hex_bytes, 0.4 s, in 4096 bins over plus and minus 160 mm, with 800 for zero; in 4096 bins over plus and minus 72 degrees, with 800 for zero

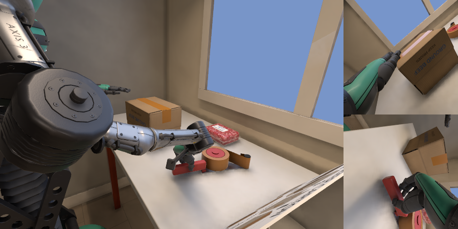R 66 391 534, 33 91 26, -60 -1 80, 17, tips 21 31 125, 22 65 126, 3 61 125, -12 52 118, -28 60 109. L -297 255 844, 42 89 16, -84 45 -32, 30, tips 55 -104 74, 27 -143 97, 4 -154 102, -17 -142 101, -40 -122 86. Base. Camera 435, 0 34 94, 100 -1 0

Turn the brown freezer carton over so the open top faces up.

81380381880D80A7FDF9F7E381F7F27FE80980C8088108018028168028008008007FB7F87FC8028097F3B20800800800800800800800800800800800800800800800800800800
